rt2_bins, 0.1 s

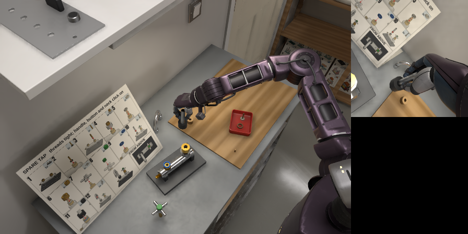R 574 -133 147, 1 -1 -100, 98 21 1, 9, tips 13 26 105, 20 48 105, 6 47 106, -8 34 48, -18 34 44. Base. Camera 193 365 965, 39 -47 -79, -78 -63 -1

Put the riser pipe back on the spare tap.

0 124 142 136 128 128 142 255 128 128 128 128 128 128 128 128 128 128 128 128 128 128 128 128 128 128
